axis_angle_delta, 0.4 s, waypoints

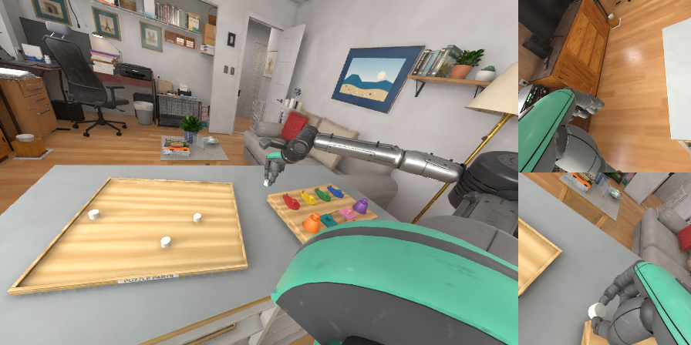R 403 -562 106, 1 0 -100, 79 -61 0, 7, tips 15 31 124, 15 62 125, 7 45 63, -10 42 56, -22 41 51. L 447 220 385, 0 0 -100, -100 0 0, 96, tips 15 12 123, 21 -106 124, 4 -106 125, -13 -107 122, -28 -104 102. Base. Head -55 20. Camera 178 -76 414, 43 -77 -47, -79 -57 21

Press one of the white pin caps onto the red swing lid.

right position: -5.3 -5.9 -0.9; rotation: -0.30 -0.10 -0.95 1.0; gripper: 0.0; thumb: 0.1 0.8 -0.2; index: 0.1 -0.8 -0.2; middle: 0.0 0.0 0.0; ring: 0.0 0.0 0.0; little: 0.1 -0.1 0.1
left position: 0.0 0.0 0.0; rotation: 0.82 -0.56 -0.15 0.1
base: 0.0 0.0 0.0
